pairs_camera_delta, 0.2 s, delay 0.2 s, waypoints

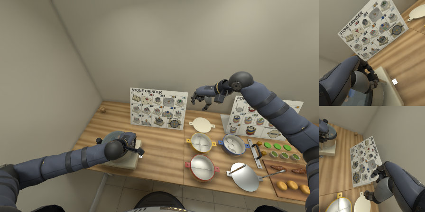R 200 -3 606, 0 66 75, -71 -53 47, 27, tips 14 18 124, 15 75 126, 6 44 74, -10 40 66, -22 39 60. L -148 223 677, 0 66 75, -14 75 -65, 9, tips 16 -31 124, 17 -65 125, 7 -45 70, -10 -42 62, -22 -40 56. Base. Head 0 49. Camera 830, 0 -66 -75

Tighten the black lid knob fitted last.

R: position x=+0 y=+0 z=+0 rotation rx=-0.2 ry=-0.3 rz=-0.3 grip=+1 thumb thumb_x=-1 thumb_y=-1 thumb_z=+0 index index_x=+0 index_y=+0 index_z=+0 middle middle_x=+0 middle_y=+0 middle_z=+0 ring ring_x=+0 ring_y=+0 ring_z=+0 little little_x=+0 little_y=+0 little_z=-1 | L: position x=-2 y=-1 z=+0 rotation rx=-0.5 ry=+0.3 rz=+0.4 grip=-9 thumb thumb_x=-6 thumb_y=-17 thumb_z=-3 index index_x=+7 index_y=+16 index_z=-3 middle middle_x=+0 middle_y=+0 middle_z=-1 ring ring_x=+0 ring_y=+0 ring_z=-1 little little_x=+1 little_y=+0 little_z=-1 | base forward=+0 left=+0 turn_left=+0.0 | head pan=-0.1 tilt=-0.1
